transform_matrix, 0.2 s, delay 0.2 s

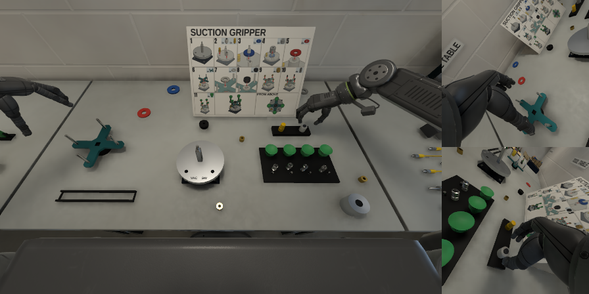R 506 -306 69, -1 0 -100, 26 97 0, 40, tips 13 12 105, 20 64 106, 5 66 105, -9 34 56, -18 32 50. L 382 397 222, 0 0 -100, -90 43 0, 81, tips 13 10 103, 18 -89 104, 3 -90 105, -11 -90 102, -24 -88 86. Base. Head 0 57. Camera 122 0 497, 54 0 -84, 0 -100 0
right matrix: -0.966 0.259 -0.006 0.506 0.259 0.966 -0.003 -0.306 0.005 -0.004 -1.000 0.069; gripper: 0.040; thumb: 0.013 0.012 0.105; index: 0.020 0.064 0.106; middle: 0.005 0.066 0.105; ring: -0.009 0.034 0.056; little: -0.018 0.032 0.050
left matrix: -0.430 -0.903 0.001 0.382 -0.903 0.430 -0.001 0.397 0.000 -0.001 -1.000 0.222; gripper: 0.081; thumb: 0.013 0.010 0.103; index: 0.018 -0.089 0.104; middle: 0.003 -0.090 0.105; ring: -0.011 -0.090 0.102; little: -0.024 -0.088 0.086
base: 0.000 0.000 0.000
head: 0.001 0.999

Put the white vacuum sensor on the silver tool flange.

right matrix: -0.966 0.259 -0.002 0.506 0.259 0.966 -0.004 -0.306 0.001 -0.004 -1.000 0.061; gripper: 0.036; thumb: 0.012 0.014 0.104; index: 0.020 0.065 0.105; middle: 0.005 0.065 0.105; little: -0.018 0.033 0.050
